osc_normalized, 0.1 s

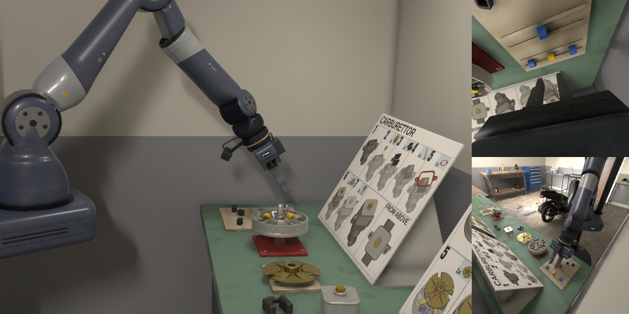R 611 -167 909, 44 -28 -85, 53 85 0, 27. Camera -357 -1246 1276, 59 78 -20, 80 -60 2

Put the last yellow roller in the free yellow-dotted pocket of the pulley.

[0.018, 0.013, -0.041, -0.005, 0.000, 0.012, 0.51]
